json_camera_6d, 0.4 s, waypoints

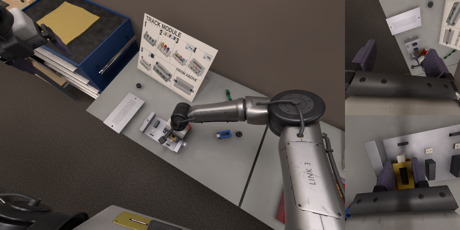R 5 105 663, -18 62 77, -86 -48 18, 35. L -344 -157 368, 4 22 97, 86 -51 8, 94. Base. Head 14 69. Camera 710, 0 -36 -93
{"right": {"position": [0.005, 0.105, 0.663], "rotation": [-0.477, 0.625, -0.618, -0.860, -0.477, 0.181], "gripper": 0.035}, "left": {"position": [-0.344, -0.157, 0.368], "rotation": [-0.511, -0.834, 0.209, 0.859, -0.505, 0.083], "gripper": 0.094}, "base": [0.000, 0.000, 0.000], "head": [0.251, 1.200]}

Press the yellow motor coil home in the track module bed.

{"right": {"position": [0.005, 0.099, 0.648], "rotation": [-0.475, 0.625, -0.619, -0.861, -0.475, 0.181], "gripper": 0.027}, "left": {"position": [-0.344, -0.157, 0.368], "rotation": [-0.511, -0.834, 0.209, 0.859, -0.505, 0.083], "gripper": 0.094}, "base": [0.000, 0.000, 0.000], "head": [0.251, 1.199]}
